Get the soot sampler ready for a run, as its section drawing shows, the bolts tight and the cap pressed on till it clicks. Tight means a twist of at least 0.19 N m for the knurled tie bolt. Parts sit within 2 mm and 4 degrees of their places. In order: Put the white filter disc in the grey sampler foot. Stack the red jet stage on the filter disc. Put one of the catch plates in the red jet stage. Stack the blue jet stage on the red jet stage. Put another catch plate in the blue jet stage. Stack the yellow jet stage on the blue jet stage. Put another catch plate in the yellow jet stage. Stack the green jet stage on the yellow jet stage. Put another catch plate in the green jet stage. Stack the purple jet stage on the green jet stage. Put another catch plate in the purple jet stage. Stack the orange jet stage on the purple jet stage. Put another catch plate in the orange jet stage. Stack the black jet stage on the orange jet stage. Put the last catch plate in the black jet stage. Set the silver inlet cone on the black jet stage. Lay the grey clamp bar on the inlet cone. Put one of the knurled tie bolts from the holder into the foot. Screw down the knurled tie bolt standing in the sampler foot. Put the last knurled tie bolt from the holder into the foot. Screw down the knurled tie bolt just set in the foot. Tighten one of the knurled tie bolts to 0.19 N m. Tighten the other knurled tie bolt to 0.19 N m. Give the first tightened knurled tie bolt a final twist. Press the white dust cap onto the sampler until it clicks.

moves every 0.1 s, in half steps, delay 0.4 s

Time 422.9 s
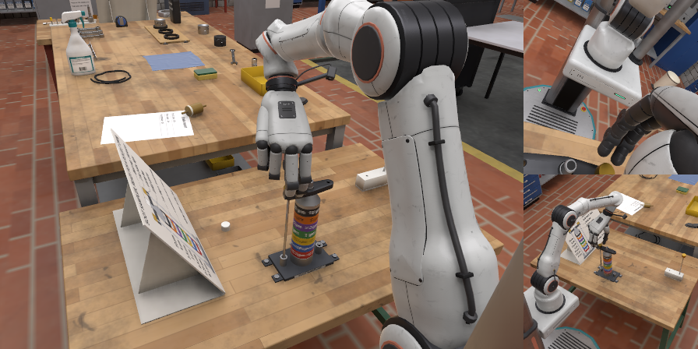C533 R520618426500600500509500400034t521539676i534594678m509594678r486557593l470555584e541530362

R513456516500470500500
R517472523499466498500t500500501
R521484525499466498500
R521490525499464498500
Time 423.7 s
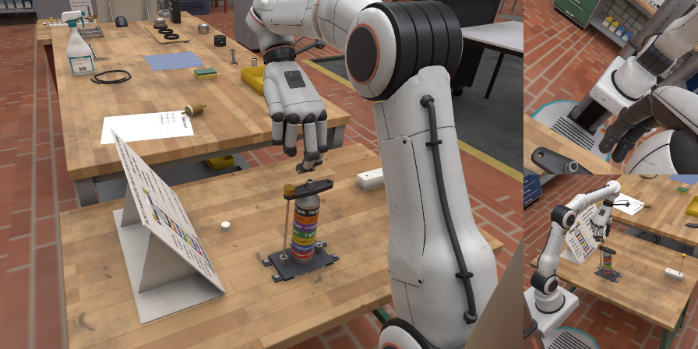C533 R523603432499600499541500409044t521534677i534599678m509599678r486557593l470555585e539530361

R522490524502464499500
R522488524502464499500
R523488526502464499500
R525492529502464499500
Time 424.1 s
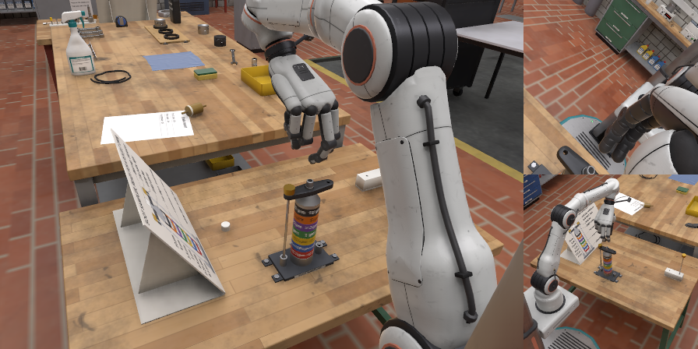C533 R527601437499600499564500423044t521534677i534599678m509599678r486557593l470555585e538530362

R532494533502464499500
R537496539502464499500
R541498541502464499500
R544502542503466501500
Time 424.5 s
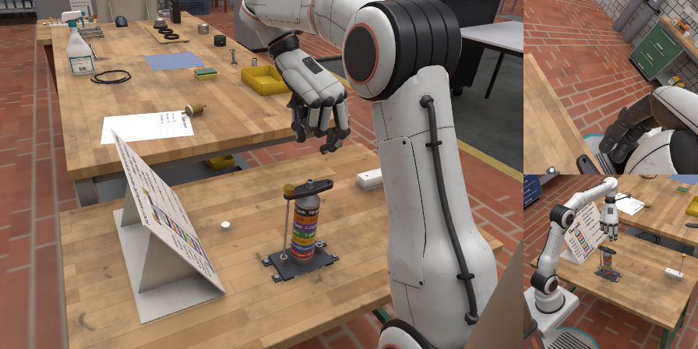C533 R531599443499600499583500444044t521534677i534599678m509599678r486557593l470555585e538530360

R545502544503466501500
R547502545502464499500
R546500546504464498500
R546500546504464500500
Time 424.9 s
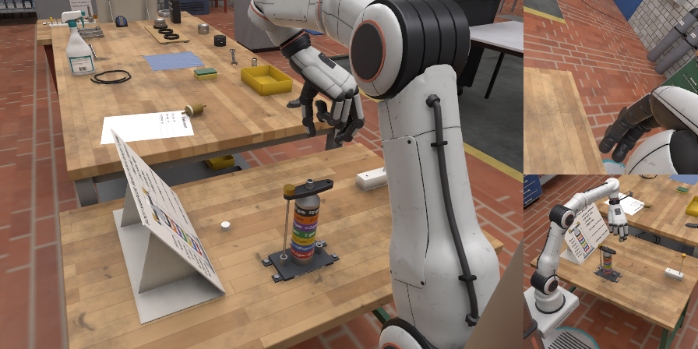C533 R539599452500600498595500468044t521534677i534599678m509599678r486557593l470555585e540529359

R546502546503464501500
R546502546503464501500
R546500546504464500500
R547500543504464500500
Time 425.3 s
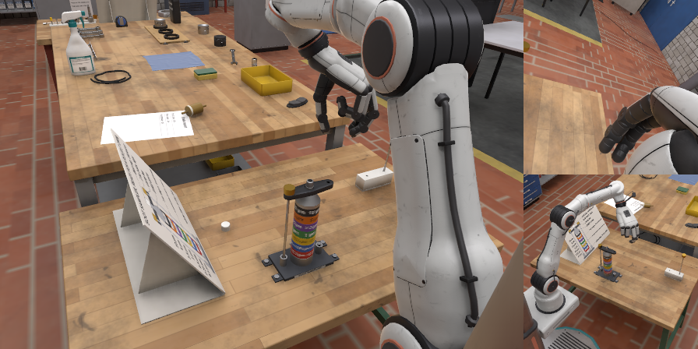C533 R548600462500600498600500495043t521534677i534599678m509599678r486557593l470555585e543528359

R547500545504464500500
R547500543504466500500
R547500543503464501500
R547500545504464503500
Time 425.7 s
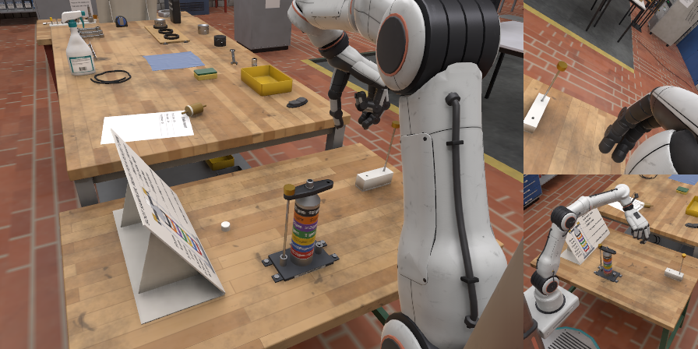C533 R558601472500600498597500522043t521534677i534599678m509599678r486557593l470555585e547527358

R546500546505466502500
R547500543504466500500
R547500543504464500500
R547502543505464502500
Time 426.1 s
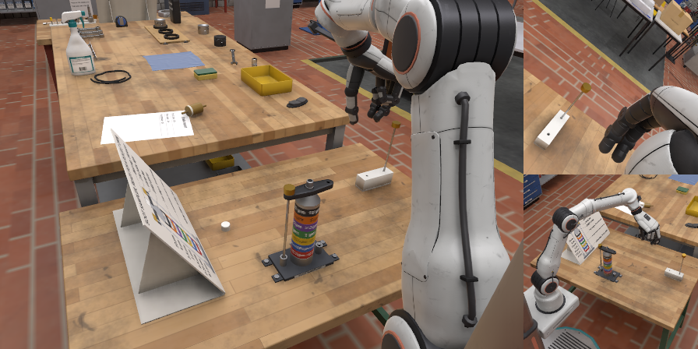C533 R567601481500600497588501548043t521534677i534599678m509599678r486557593l470555585e551527359

R547502545504464503500
R548502546503466501500
R548504549504466500500
R552510556505464502500
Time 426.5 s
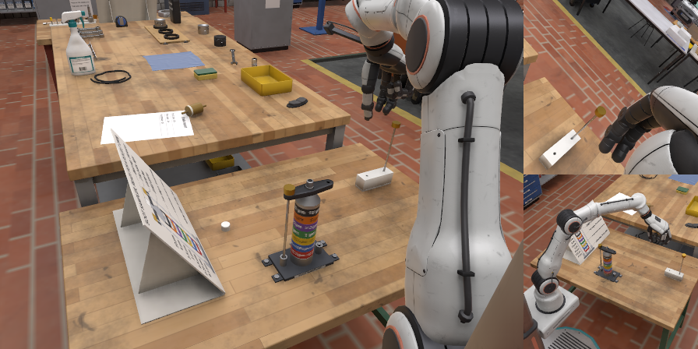C533 R577601491501600498571501570043t521534677i534599678m509599678r486557593l470555585e556528361

R557514562504464503500
R563518568504466503500
R562522571504466503500
R554528561505470502500
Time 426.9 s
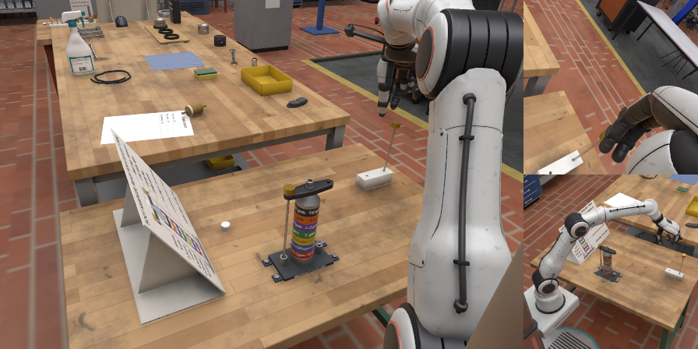C533 R587603501501600498550501587043t521534677i534599678m509599678r486557593l470555585e562533368

R541536550505476502500
R524536530504486503500
R511536512503496501500
R501526502
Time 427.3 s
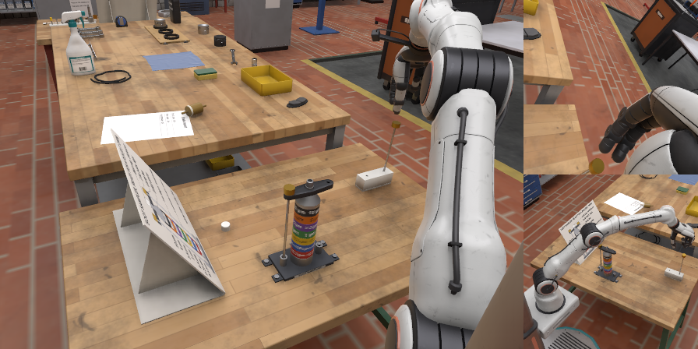C533 R600607516501600498525502597043t521534677i534599678m509599678r486557593l470555585e571547382

R497516499
R499506498
hold
hold
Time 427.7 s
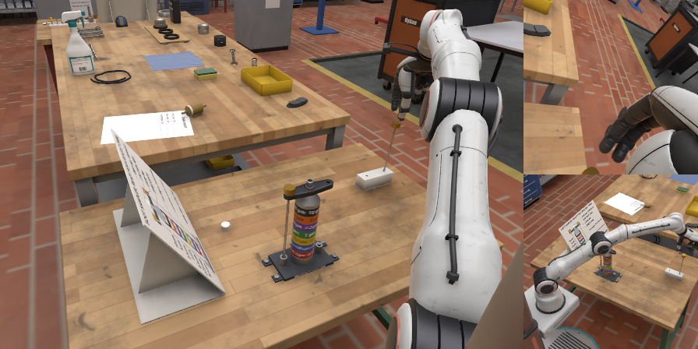C533 R605616521501600499517501599043t521534677i534599678m509599678r486557593l470555585e577560390

R499498498
hold
R498504496
R498508496
R498514496
